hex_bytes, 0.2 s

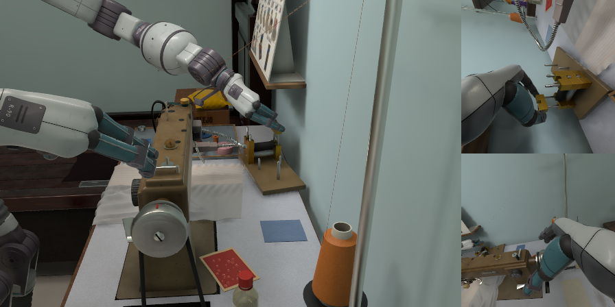R -185 241 536, 14 71 69, 98 0 -20, 119, tips 21 -14 152, 30 130 154, 6 130 155. L 116 427 1138, 78 61 15, -24 7 97, 24, tips 22 -27 153, 22 -88 155, 9 -55 79. Base. Camera 547, -1 41 91, 100 2 0

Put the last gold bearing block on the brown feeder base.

800800800800800800000800800800800800800800800800800800800800800800ED0800800800800800800800800800800800800
